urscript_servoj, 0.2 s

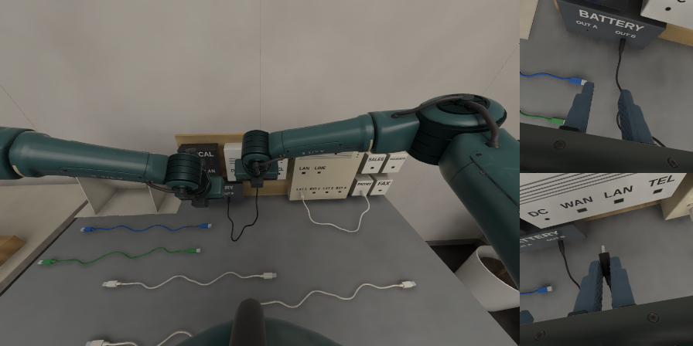R joints 103 15 -107 96 -111 71 -94, 541 -13 984, 52 0 -85, 0 -100 0, 11. L joints 109 36 -117 117 -117 65 -90, 499 127 962, 53 0 -85, 0 -100 0, 30. Torso joints 392. Base. Camera 116 -4 1335, 80 -4 -60, -5 -100 0
servoj([1.8032, 0.2675, -1.8668, 1.6683, -1.9310, 1.2425, -1.6347]) # right
rq_move(230) # right
servoj([1.9001, 0.6211, -2.0486, 2.0349, -2.0495, 1.1336, -1.5710]) # left
rq_move(186) # left
set_torso([0.392])
set_base([0.000, 0.000, 0.0000])

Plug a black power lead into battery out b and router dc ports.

servoj([1.7785, 0.1362, -1.8515, 1.5598, -1.9259, 1.2581, -1.6136]) # right
rq_move(254) # right
servoj([1.9782, 0.7525, -2.0447, 2.1513, -2.0018, 1.1685, -1.6241]) # left
set_base([0.000, 0.000, -0.0001])
